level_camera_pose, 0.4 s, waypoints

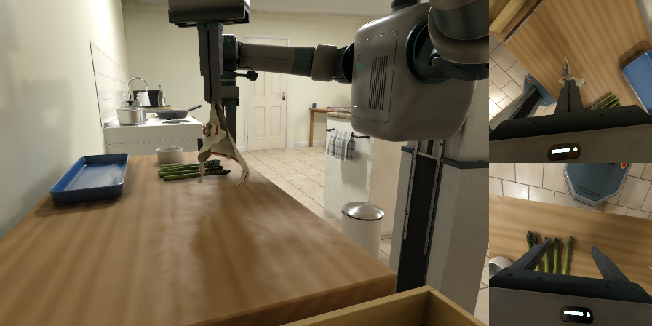R -56 154 797, -1 100 0, 30 1 -95, 110. L -57 6 535, 0 100 0, -98 0 21, 2. Base. Camera 235, 0 24 97, 100 2 0
R486538449499600500530501405110 L486501384500600500402500521002 B500500500

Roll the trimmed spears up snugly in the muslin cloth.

L486501384500600500402500521000
